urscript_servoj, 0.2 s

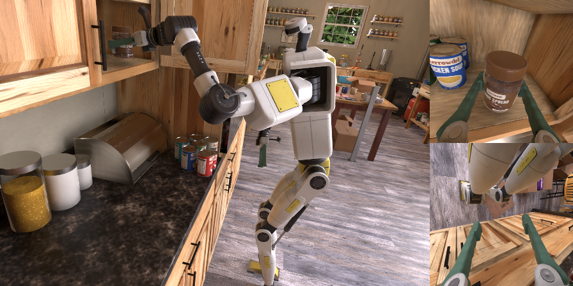R joints 13 40 -44 128 -68 -38 117, 148 -110 830, -13 52 -84, -14 83 54, 99. L joints 95 48 -32 95 -63 -30 -88, 769 353 1472, 93 -25 -26, -26 -96 0, 74. Torso joints 540. Camera 160 1369 1590, 18 -90 -41, -97 -23 9
servoj([0.2329, 0.7031, -0.7645, 2.2282, -1.1890, -0.6695, 2.0442]) # right
rq_move(51) # right
servoj([1.6539, 0.8314, -0.5582, 1.6524, -1.0989, -0.5201, -1.5283]) # left
rq_move(103) # left
set_torso([0.540])

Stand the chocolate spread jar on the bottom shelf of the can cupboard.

servoj([0.2298, 0.7037, -0.7645, 2.2283, -1.1861, -0.6703, 2.0409]) # right
servoj([1.6054, 0.8432, -0.5584, 1.6712, -1.0483, -0.5244, -1.5518]) # left
rq_move(128) # left
